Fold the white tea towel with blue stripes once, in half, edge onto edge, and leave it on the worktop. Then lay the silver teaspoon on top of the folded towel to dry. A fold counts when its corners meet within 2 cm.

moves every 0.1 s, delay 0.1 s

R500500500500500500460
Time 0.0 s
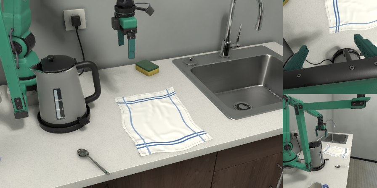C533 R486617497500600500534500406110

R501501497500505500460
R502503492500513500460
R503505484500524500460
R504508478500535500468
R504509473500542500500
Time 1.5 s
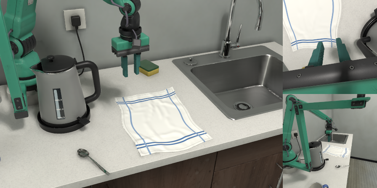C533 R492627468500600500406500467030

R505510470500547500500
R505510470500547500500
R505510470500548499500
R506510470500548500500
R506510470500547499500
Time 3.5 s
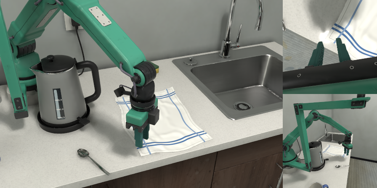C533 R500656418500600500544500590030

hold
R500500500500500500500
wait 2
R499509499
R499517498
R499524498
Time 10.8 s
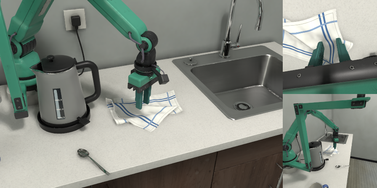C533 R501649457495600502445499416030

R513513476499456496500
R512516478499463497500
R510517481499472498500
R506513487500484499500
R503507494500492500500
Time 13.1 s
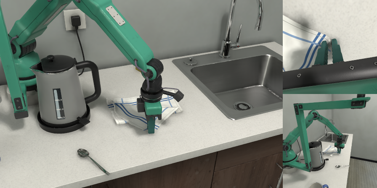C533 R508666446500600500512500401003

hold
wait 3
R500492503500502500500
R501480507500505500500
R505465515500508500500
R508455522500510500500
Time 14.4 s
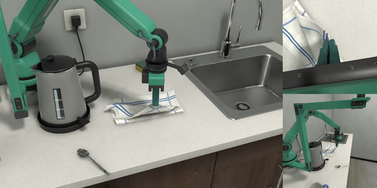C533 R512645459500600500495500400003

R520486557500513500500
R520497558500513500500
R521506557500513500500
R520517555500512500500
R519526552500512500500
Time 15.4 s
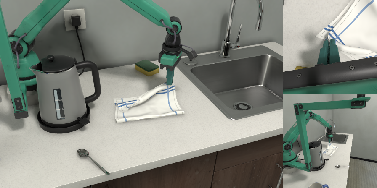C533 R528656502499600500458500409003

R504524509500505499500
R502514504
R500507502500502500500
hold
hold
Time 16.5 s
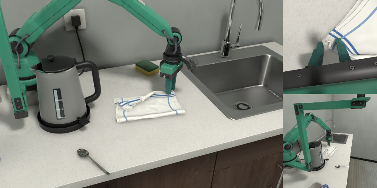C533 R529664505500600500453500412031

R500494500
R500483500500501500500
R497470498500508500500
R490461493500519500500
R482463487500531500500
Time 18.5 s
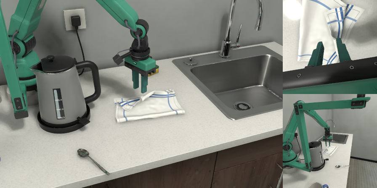C533 R496649481500600500442500581031

R474515481500539501500
R477518483500531500500
R483515488500520500500
R491510494500510500500
R496504497
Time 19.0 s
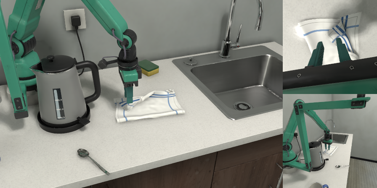C533 R488655475500600500479500598031

R499501499
hold
hold
R500508499500503500500
R500517498500506500500
R500522498500506500500
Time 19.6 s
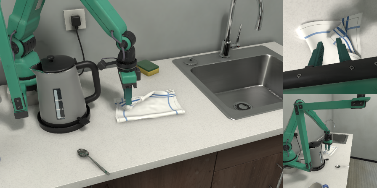C533 R488656475500600500482500598031

R500522499500504500500
R500518499500502500500
R500514500
R500508500
hold
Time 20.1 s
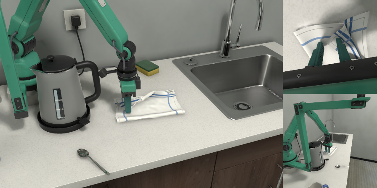C533 R488664474500600500487500599031

hold
hold
R500500500500500500490
R500500500500500500490
R500500500500500500490
R500500500500500500490
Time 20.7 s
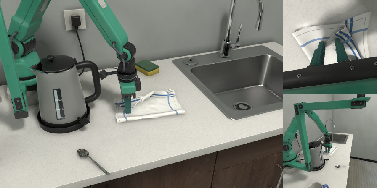C533 R488665474500600500487500599021

R500500500500500500490
R500500500500500500495
R500500500500500500495
R500500500500500500495
hold
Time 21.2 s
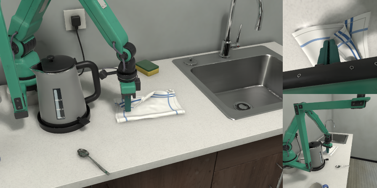C533 R488665474500600500487500599002

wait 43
R498489503500492500500
R496478507500482500500
R491469515500472500500
R487470523500466500500
R483480530500462500500
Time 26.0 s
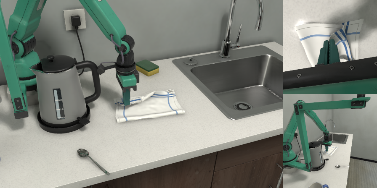C533 R486658477500600500466500594002

R481494533500461500500
R482510530500462500500
R484522525500464500500
R489526518500471500500
R493523511500478501500
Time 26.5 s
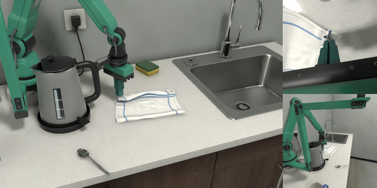C533 R479659489500600500423500563002

R497515505500487500500
hold
hold
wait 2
R500500500500500500528
hold
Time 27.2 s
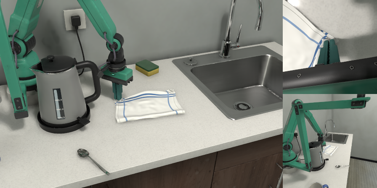C533 R478664491500600500414500550002

hold
hold
hold
hold
R500495500
R501487500
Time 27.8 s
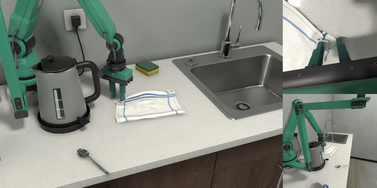C533 R478664491500600500414500550030

R503476499
R506466495
R512463489
R519468481
R522477477
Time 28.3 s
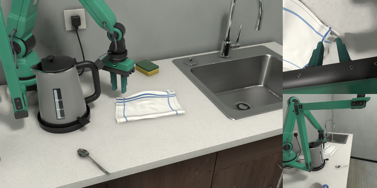C533 R480652489501600500414501550030

R520485479
R515492485
R508496492
hold
hold
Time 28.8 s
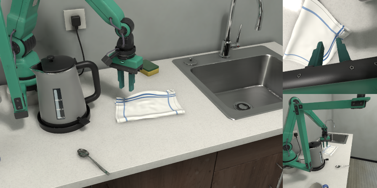C533 R487647482500600500414500550030

hold
R505500490500495500540
R511501479500488500540
R518502465500480500540
R523502455500472500540
R523502446500466500540
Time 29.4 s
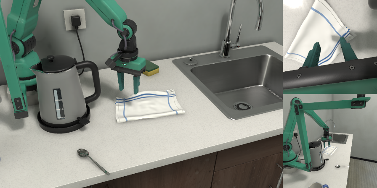C533 R490647477500600500409500541058

R520502441500462500534
R509503440500460500500
R497503442500458500500
R479503448500458500500
R465503454500459500500
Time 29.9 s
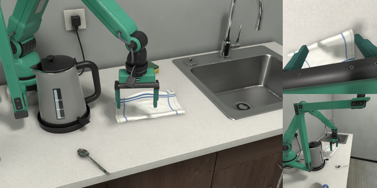C533 R496648453500600500401500489110

R453504460500462499500
R448506465500465500500
R448512468500470500500
R453516470500476500500
R463520476500484500500
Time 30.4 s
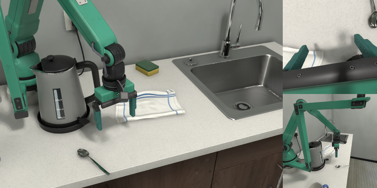C533 R476651435500600500423500436110

R475519482500491500500
R487513490
hold
R499502499
hold
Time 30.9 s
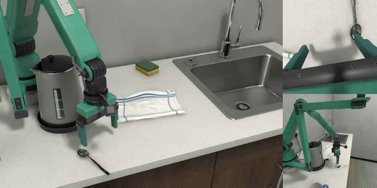C533 R468657429500600500430500428110

hold
hold
R501508500
R501515499
R501518499
R500516499
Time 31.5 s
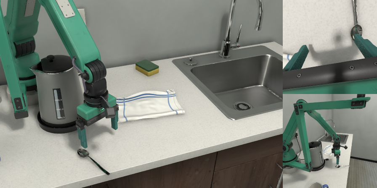C533 R468660429500600500430500428110

R500512500
R500510500
R500506500
hold
hold
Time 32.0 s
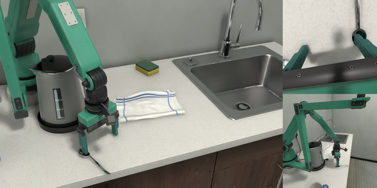C533 R468664429500600500430500428110

hold
R502501502500500500460
R505501505500500500460
R507501507500500500460
R508501509500500500460
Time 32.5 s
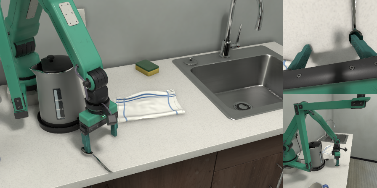C533 R469664429500600500430500428085

R508501509500500500460
R508501509500500500464
R508501509
R508500509
R508500508
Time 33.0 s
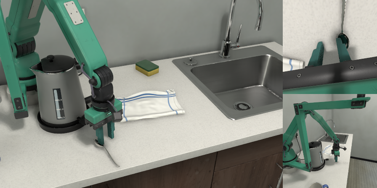C533 R472665433500600500430500428031

R508498508
R506489505
R505479499
R508475482500499500500
R513479468
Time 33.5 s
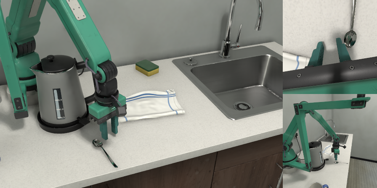C533 R475660434500600500430500428031

R515486462500498500500
R513493467
R508497479
R504499490
hold
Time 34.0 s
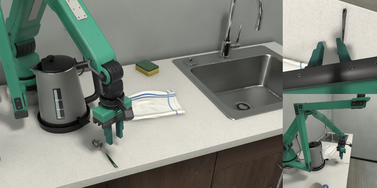C533 R480656422500600500432500427031

hold
hold
R498504497500506500535
R495509494500513500500
R493517492500518500500
R493523492500519500500
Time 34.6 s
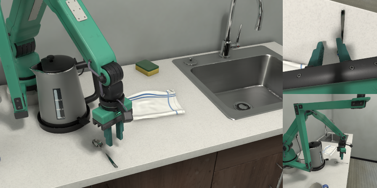C533 R479657421500600500428500431034

R495523495500513500500
R498520498
hold
R500506500
hold
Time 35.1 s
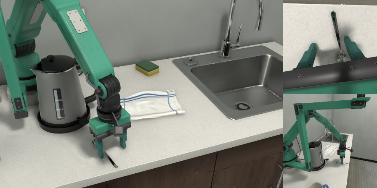C533 R478665419500600500417500444066

hold
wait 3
R500500500500500500460
R500500500500500500460
R500500500500500500460
R500500500500500500460
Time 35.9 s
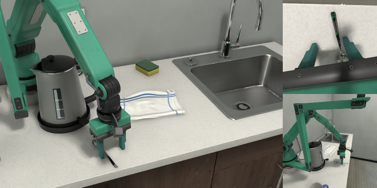C533 R478666419500600500417500444038

R500500500500500500479
hold
hold
hold
hold
R500500500500500500495
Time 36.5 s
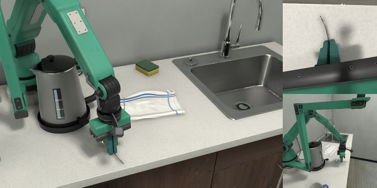C533 R478666419500600500417500444003

hold
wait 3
R501488502
R504475506500498500500
R511463519500492500500
R518462533500484500500
